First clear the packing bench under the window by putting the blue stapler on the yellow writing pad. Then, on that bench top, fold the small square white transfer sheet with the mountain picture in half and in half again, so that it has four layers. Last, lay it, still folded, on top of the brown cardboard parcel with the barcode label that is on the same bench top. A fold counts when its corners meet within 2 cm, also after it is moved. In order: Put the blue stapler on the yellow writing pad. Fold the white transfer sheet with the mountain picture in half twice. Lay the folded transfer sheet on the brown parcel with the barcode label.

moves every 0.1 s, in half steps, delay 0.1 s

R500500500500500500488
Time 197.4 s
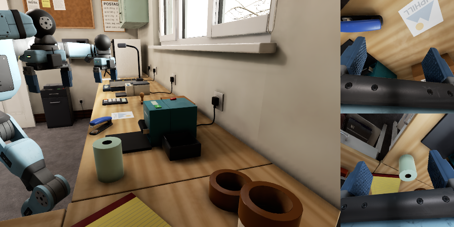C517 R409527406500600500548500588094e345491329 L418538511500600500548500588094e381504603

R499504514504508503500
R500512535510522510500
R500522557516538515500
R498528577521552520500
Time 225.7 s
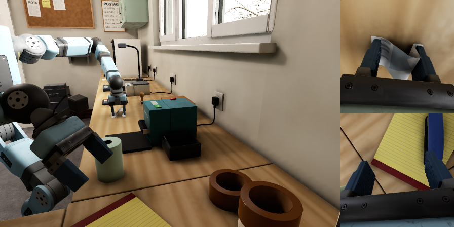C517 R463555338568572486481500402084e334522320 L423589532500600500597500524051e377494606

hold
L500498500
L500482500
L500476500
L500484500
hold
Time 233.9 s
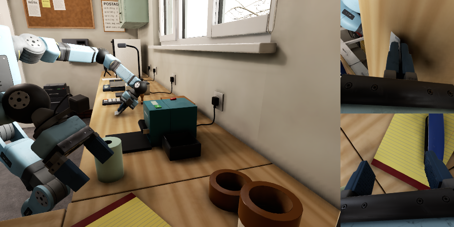C517 R463555338568572486480500402084e334522320 L424585532432571483569571518002e386510599

hold
hold
L500496500500500500540
L500490500500500500540
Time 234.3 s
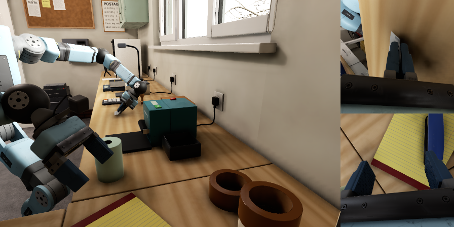C517 R463555338568572486480500402084e334522320 L424584532432571483569571518003e386510599

L500488500500500500540
L500488500500500500540
L502490500500500500532
L506492501
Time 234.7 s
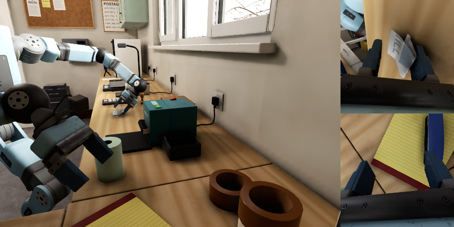C517 R463555338568572486481500402084e334522320 L424582532432571483569570518066e385509600

L511494504
L519494506
L529490507
L537488509500498498500
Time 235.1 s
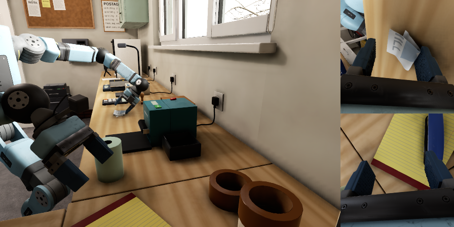C517 R463555338568572486481500402084e334522320 L428580533432571483569571518066e387510599

L537484509507486485500
L533480508516474470500
L523476506519466461500
L517478505522460457500
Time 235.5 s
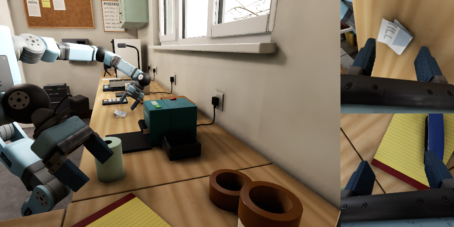C517 R463555338568572486481500402084e334522320 L435576535450584480576554536066e383504602

L509482504524456460500
L502484502523454463500
L482490499523448472500
L464498496522442482500
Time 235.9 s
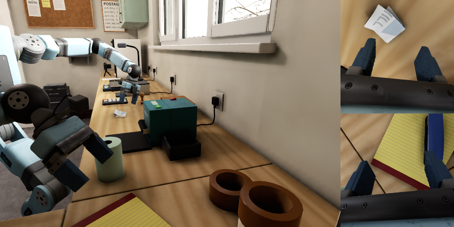C517 R463555338568572486481500402084e334522320 L435573535482597485568524570066e375492606

L454502496518438489500
L450504495516438491500
L448504495516438493500
L450504495516440493500
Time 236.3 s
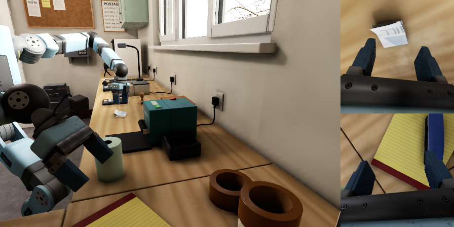C517 R463555338568572486481500402084e334522320 L424573534495600492530509595066e370484608

L458504494513450494500
L468504496511464496500
L484502499506480499500
L496500501502492500500
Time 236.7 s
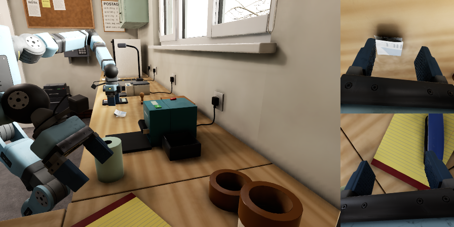C517 R463555338568572486481500402084e334522320 L417574533500600500502500600066e369481608

L500500500
hold
L500500498500498500494
L503500496500486500500
L507500493500472500500
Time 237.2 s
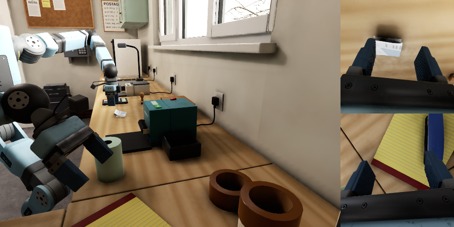C517 R463555338568572486481500402084e334522320 L417574533500600500497500600063e369482608

L510500490500456500500
L513502486500444500500
L513502484500440500500
L513500484500438500500
